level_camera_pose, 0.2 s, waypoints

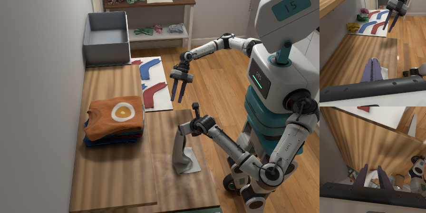R 96 1096 1307, -23 72 -66, 90 42 14, 36. L 107 1012 1002, -31 71 63, 90 0 44, 4. Base. Camera 2006, 0 66 75, 100 0 0
R524774577477572434590542514036 L527753501469571563590500544004 B500500500

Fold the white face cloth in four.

L522758504468571563590500545001
